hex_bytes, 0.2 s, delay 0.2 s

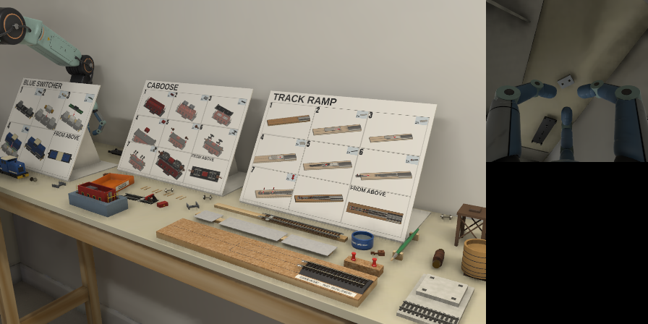R -576 399 1696, 0 100 0, 65 0 76, 36, tips 0 -26 132, 22 13 132, -23 13 132. Base. Camera 451, -1 29 96, 100 2 0

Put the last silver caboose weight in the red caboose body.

7F6800837800800800BFF800800800800800800800800800800800800
